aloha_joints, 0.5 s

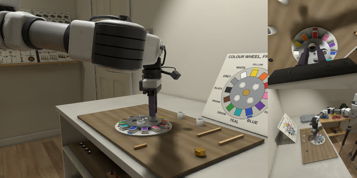R joints 59 80 -92 113 80 -92 97, 695 -13 71, 0 0 -100, -68 -73 0, 27. Torso joints 653. Base. Camera 285 -664 273, 45 88 -15, 89 -46 -3
[1.023, 1.396, -1.611, 1.965, 1.391, -1.598, 1.688, 0.24, 0.653, 0.000, 0.000, 0.000]

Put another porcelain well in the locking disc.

[1.024, 1.380, -1.630, 1.958, 1.368, -1.586, 1.684, 0.00, 0.653, 0.000, 0.000, 0.000]
